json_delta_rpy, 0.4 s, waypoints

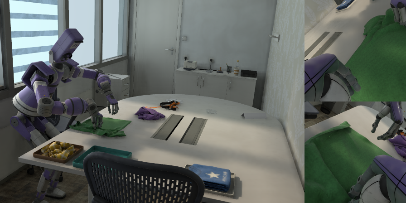R 458 -98 22, 0 0 -100, 8 100 0, 0, tips 15 35 125, 21 50 125, 4 51 125, -13 47 121. L 475 159 62, 0 0 -100, -86 51 0, 22, tips 15 -28 124, 21 -66 125, 4 -66 125, -12 -66 122. Base. Camera 1306 -2013 782, -22 94 -26, 97 24 6

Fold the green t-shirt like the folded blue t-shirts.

{"right": {"position": {"x": 1.0, "y": 7.7, "z": 43.3}, "thumb": {"thumb_x": 6.9, "thumb_y": 45.0, "thumb_z": -26.9}, "index": {"index_x": -4.2, "index_y": -27.0, "index_z": -16.0}, "middle": {"middle_x": 1.0, "middle_y": -13.0, "middle_z": -7.9}, "ring": {"ring_x": 0.1, "ring_y": -0.3, "ring_z": -0.2}}, "left": {"position": {"x": -0.1, "y": 0.1, "z": 0.1}, "thumb": {"thumb_x": 0.1, "thumb_y": 0.3, "thumb_z": 0.1}, "index": {"index_x": 0.0, "index_y": -0.2, "index_z": 0.0}, "middle": {"middle_x": 0.0, "middle_y": 0.1, "middle_z": 0.0}, "ring": {"ring_x": 0.0, "ring_y": 0.1, "ring_z": 0.0}}}
